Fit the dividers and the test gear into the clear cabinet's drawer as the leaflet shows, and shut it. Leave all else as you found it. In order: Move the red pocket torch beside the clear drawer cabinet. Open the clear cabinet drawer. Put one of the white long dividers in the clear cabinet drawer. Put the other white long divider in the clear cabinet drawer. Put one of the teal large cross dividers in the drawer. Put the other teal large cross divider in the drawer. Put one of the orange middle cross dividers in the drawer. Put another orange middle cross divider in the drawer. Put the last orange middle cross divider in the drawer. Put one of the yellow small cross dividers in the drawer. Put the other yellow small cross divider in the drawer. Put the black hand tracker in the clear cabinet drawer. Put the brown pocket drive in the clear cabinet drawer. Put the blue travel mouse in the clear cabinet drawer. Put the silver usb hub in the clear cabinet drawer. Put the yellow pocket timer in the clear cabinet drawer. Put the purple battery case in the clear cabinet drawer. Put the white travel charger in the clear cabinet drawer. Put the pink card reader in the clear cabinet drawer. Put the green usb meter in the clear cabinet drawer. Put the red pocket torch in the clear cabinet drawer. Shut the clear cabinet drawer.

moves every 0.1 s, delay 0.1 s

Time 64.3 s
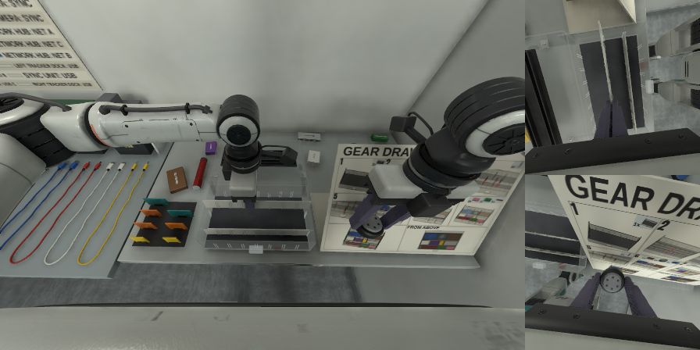C552 R558593288500600502600500500056e628532262 L492607308500600499497499400002e416540300 E500552

L500504500
L500506500
L500507500
L500507501
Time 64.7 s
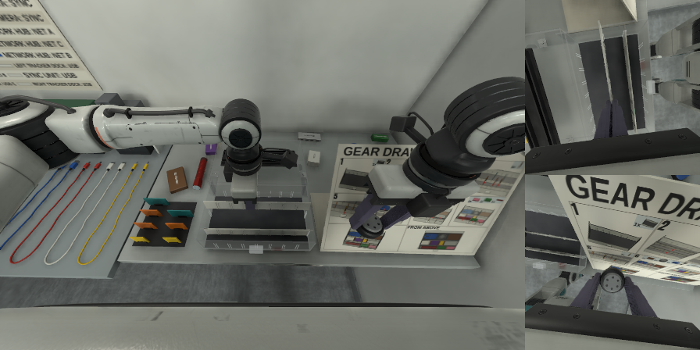C552 R559593288500600502600500500056e628532262 L492609308499600499498499400002e417540300 E500552

L500507501
L500506500
hold
L500501500
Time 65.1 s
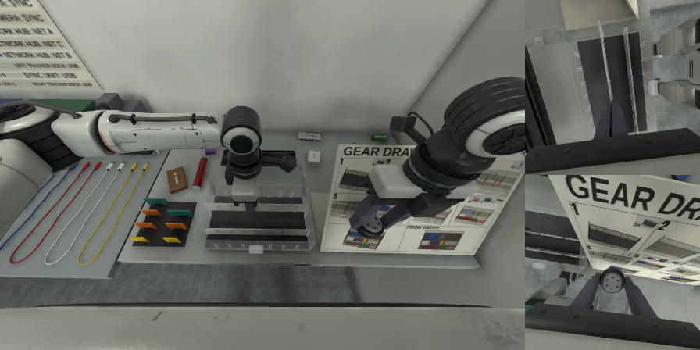C552 R559593288500600502600500500056e628532262 L492612309499600499497499400002e417542300 E500552

hold
hold
L500500499
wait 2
L500501500
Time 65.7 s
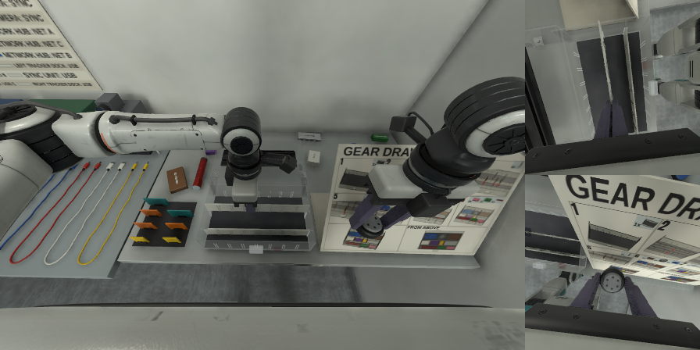C552 R559593288500600502600500500056e628532262 L492612308499600499498499400002e417542300 E500552

L500503500
L500504500
L500504500
L500504500
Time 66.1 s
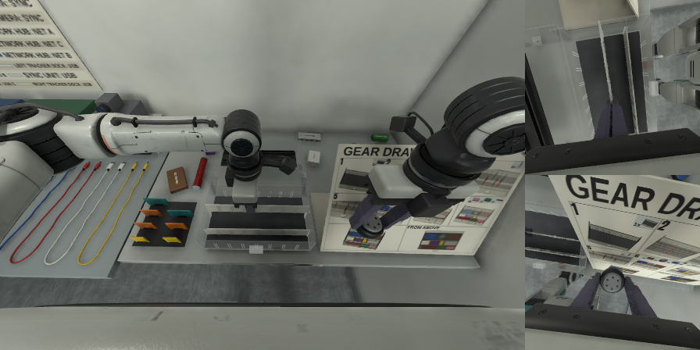C552 R559593288500600502600500500056e628532262 L492613308499600499497499400002e417543300 E500552

hold
hold
hold
L500503500
hold
hold
L500504500
hold
L500505500
hold
hold
L500503500
L500501500
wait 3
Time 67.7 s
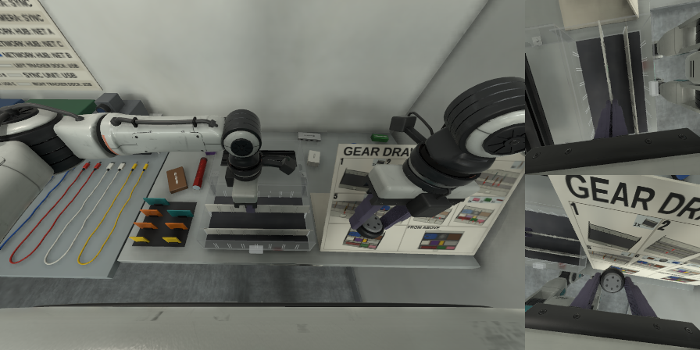C552 R559593288500600502600500500056e628532262 L492613308499600499498499400002e417543300 E500552

hold
L500501501
hold
hold
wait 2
